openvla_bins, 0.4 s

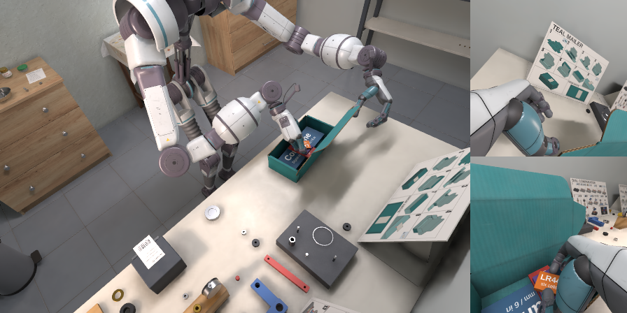R 273 -44 1124, 54 56 63, 2 74 -67, 19, tips 24 30 133, 26 84 136, 9 56 79. L 492 -148 1066, -60 80 6, -76 -59 27, 42, tips 21 -26 153, 30 -89 154, 6 -89 154. Base. Camera 907, -10 -63 -77

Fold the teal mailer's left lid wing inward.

129 129 129 128 128 128 9 128 130 127 128 126 127 128 128 128 109 116 133 117 138 121 91 128 128 128 128 128 128 128 128 128 128 128 128
